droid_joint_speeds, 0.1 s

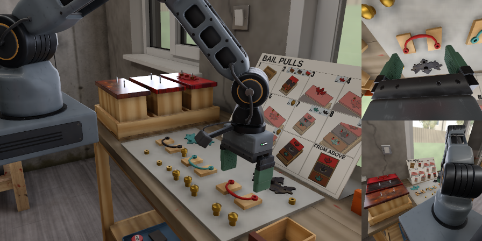R joints 52 53 87 0 40 -45, 380 -402 58, 0 0 -100, 11 99 0, 94. Torso joints 581. Base. Camera -81 -795 376, 56 76 -32, 80 -60 0

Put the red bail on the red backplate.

[0.00, 0.02, -0.01, 0.00, -0.01, 0.00, 0.00, 0.000, 0.000, 0.000, 0.00]
